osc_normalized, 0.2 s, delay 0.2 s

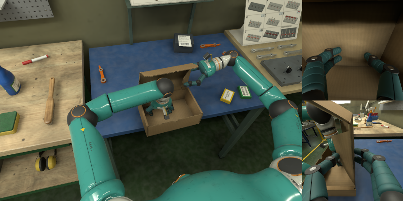R 583 -115 1014, -7 96 -26, 100 8 1, 34, tips 0 -41 146, 12 10 147, -12 11 147. L 518 5 871, 22 -4 -97, 0 100 -4, 55, tips 0 37 145, 12 -35 146, -12 -35 146. Base. Camera 23 181 1608, 60 -17 -78, -23 -97 3

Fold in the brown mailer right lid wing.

[0.005, -0.001, 0.005, 0.001, 0.029, 0.002, 1.00, 0.000, 0.123, -0.044, 0.000, -0.085, -0.043, 0.000, -0.081, -0.045, 0.000, 0.000, 0.000, 0.000, 0.000, 0.000, 0.18, 0.000, 0.000, 0.000, 0.000, 0.000, 0.000, 0.000, 0.000, 0.000, 0.000, 0.000, 0.000]
